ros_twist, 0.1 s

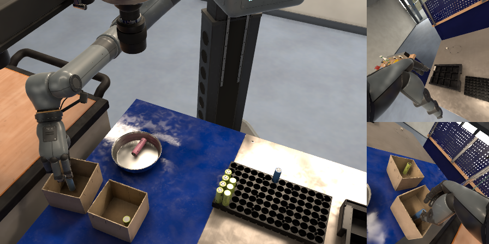R 366 -711 95, 7 -1 -100, 98 -18 7, 25, tips 17 26 124, 25 67 125, 6 67 125, -13 40 66. L 607 -1 479, 0 0 -100, -100 0 0, 96, tips 17 13 122, 29 -106 123, 6 -107 125, -18 -107 121. Camera 993 -623 841, -65 25 -71, 35 94 1

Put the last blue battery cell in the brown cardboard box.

right_twist: {linear: {x: 0.051, y: 0.135, z: 0.126}, angular: {x: 0.02, y: -0.03, z: 0.04}}
right_gripper: {position: 0.025}
right_thumb: {thumb_x: 0.000, thumb_y: 0.000, thumb_z: 0.000}
right_index: {index_x: 0.000, index_y: 0.000, index_z: 0.000}
right_middle: {middle_x: 0.000, middle_y: 0.000, middle_z: 0.000}
right_ring: {ring_x: 0.000, ring_y: 0.000, ring_z: 0.000}
left_twist: {linear: {x: 0.000, y: 0.000, z: 0.000}, angular: {x: 0.00, y: 0.00, z: 0.00}}
left_gripper: {position: 0.096}
left_thumb: {thumb_x: 0.000, thumb_y: 0.000, thumb_z: 0.000}
left_index: {index_x: 0.000, index_y: 0.000, index_z: 0.000}
left_middle: {middle_x: 0.000, middle_y: 0.000, middle_z: 0.000}
left_ring: {ring_x: 0.000, ring_y: 0.000, ring_z: 0.000}
